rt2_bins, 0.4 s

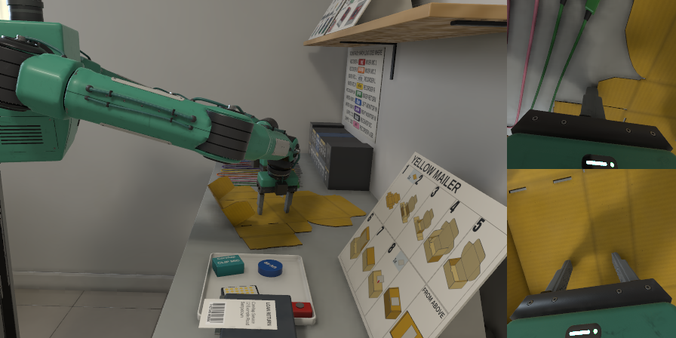R 675 3 17, 0 25 -97, 100 0 0, 73. L 713 227 14, 0 1 -100, 1 -100 -1, 0. Base. Camera 277 -1143 457, 27 93 -25, 96 -27 3

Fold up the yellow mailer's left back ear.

0 128 128 128 128 128 128 84 128 122 149 114 128 127 255 128 128 128
